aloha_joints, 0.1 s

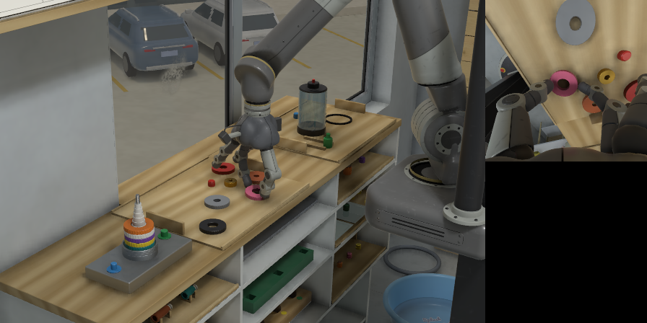R joints -35 12 -15 127 -8 48 26, 439 148 35, 0 0 -100, 93 -36 0, 46, tips 0 -36 176, 30 124 157, 0 34 178, -30 125 157. Torso joints 664. Base. Camera -487 1555 812, 52 -76 -39, -82 -57 1
[-0.616, 0.212, -0.260, 2.216, -0.146, 0.839, 0.459, 0.30, 0.000, -0.036, 0.176, 0.030, 0.124, 0.157, 0.000, 0.034, 0.178, -0.030, 0.125, 0.157, 0.664, 0.000, 0.000, 0.000]

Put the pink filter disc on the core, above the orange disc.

[-0.618, 0.208, -0.261, 2.216, -0.150, 0.840, 0.463, 0.31, 0.000, -0.036, 0.176, 0.030, 0.124, 0.157, 0.000, 0.034, 0.178, -0.030, 0.125, 0.157, 0.664, 0.000, 0.000, 0.000]
